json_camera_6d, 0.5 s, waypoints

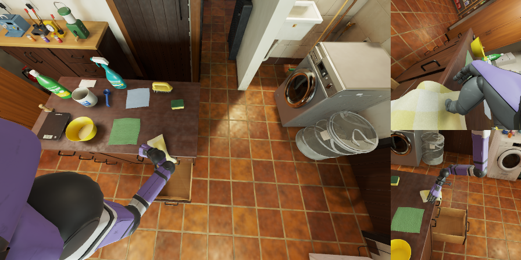R -311 140 878, -2 -3 100, -100 -9 -2, 50, tips 15 15 122, 21 80 123, 4 80 123, -13 81 120, -28 82 106. Base. Camera 1476, 0 -36 -93
{"arm": {"position": [-0.311, 0.140, 0.878], "rotation": [-0.089, 0.996, 0.029, -0.996, -0.088, -0.018], "gripper": 0.050, "thumb": [0.015, 0.015, 0.122], "index": [0.021, 0.080, 0.123], "middle": [0.004, 0.080, 0.123], "ring": [-0.013, 0.081, 0.120], "little": [-0.028, 0.082, 0.106]}, "base": [0.000, 0.000, 0.000]}

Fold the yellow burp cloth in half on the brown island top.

{"arm": {"position": [-0.308, 0.143, 0.878], "rotation": [-0.068, 0.997, 0.035, -0.997, -0.067, -0.025], "gripper": 0.050, "thumb": [0.016, 0.014, 0.122], "index": [0.021, 0.080, 0.123], "middle": [0.004, 0.080, 0.123], "ring": [-0.013, 0.081, 0.119], "little": [-0.028, 0.083, 0.106]}, "base": [0.000, 0.000, 0.000]}
